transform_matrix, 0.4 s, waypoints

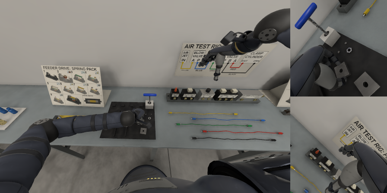R 468 -381 357, 0 0 -100, 100 0 0, 96, tips 15 -12 123, 21 106 124, 4 106 125, -13 107 122, -28 104 102. L 441 -40 21, 0 0 -100, -85 53 0, 20, tips 15 -21 124, 15 -69 126, 6 -44 65, -9 -41 57, -21 -40 52. Base. Camera 128 -14 620, 65 -12 -75, -18 -98 0
right matrix: -0.001 1.000 -0.002 0.468 1.000 0.001 0.000 -0.381 0.000 -0.002 -1.000 0.357; gripper: 0.096; thumb: 0.015 -0.012 0.123; index: 0.021 0.106 0.124; middle: 0.004 0.106 0.125; ring: -0.013 0.107 0.122; little: -0.028 0.104 0.102
left matrix: -0.531 -0.847 0.002 0.441 -0.847 0.531 0.001 -0.040 -0.002 -0.001 -1.000 0.021; gripper: 0.020; thumb: 0.015 -0.021 0.124; index: 0.015 -0.069 0.126; middle: 0.006 -0.044 0.065; ring: -0.009 -0.041 0.057; little: -0.021 -0.040 0.052
base: 0.000 0.000 0.000

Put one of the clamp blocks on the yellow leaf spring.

right matrix: -0.001 1.000 -0.001 0.467 1.000 0.001 -0.001 -0.380 -0.001 -0.001 -1.000 0.357
left matrix: -0.496 -0.868 0.003 0.450 -0.868 0.496 -0.001 0.014 0.000 -0.003 -1.000 0.052; gripper: 0.005; thumb: 0.016 -0.037 0.121; index: 0.017 -0.055 0.122; middle: 0.006 -0.045 0.063; ring: -0.010 -0.042 0.056; little: -0.021 -0.042 0.051
